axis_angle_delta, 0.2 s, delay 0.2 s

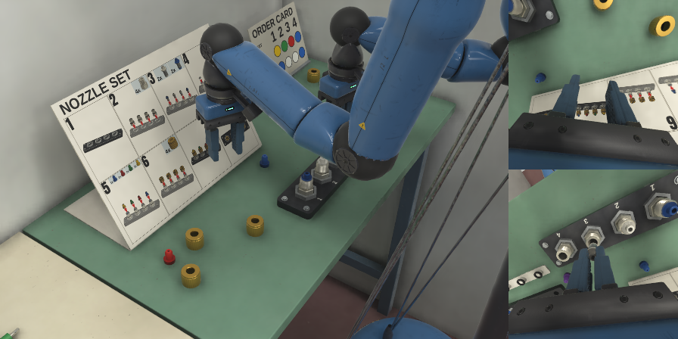R 330 -73 110, 0 0 -100, 26 97 0, 11. L 466 144 123, 0 0 -100, 47 88 0, 40. Base. Camera -109 891 812, 44 -65 -62, -82 -57 1

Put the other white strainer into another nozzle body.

right position: -0.1 0.0 -1.4; gripper: 0.8
left position: 0.0 0.0 0.0
base: 0.0 0.0 0.0
